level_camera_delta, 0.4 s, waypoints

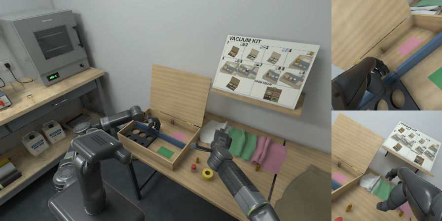R 199 663 601, 3 86 50, 41 -47 78, 79, tips 14 0 124, 24 93 125, 6 93 125, -10 40 66, -21 39 60. L -121 850 903, 4 100 -6, -69 -2 -72, 37, tips 15 -20 124, 21 -72 125, 4 -72 125, -12 -72 122, -28 -73 109. Base. Camera 903, -3 60 80, 100 6 0

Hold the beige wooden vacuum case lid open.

R500500500500500500501t500500500i500501500m500500500r500500500l500500499 L500488500500500500499t500499500i500500500m500500500r499499500l500499500 B500500500
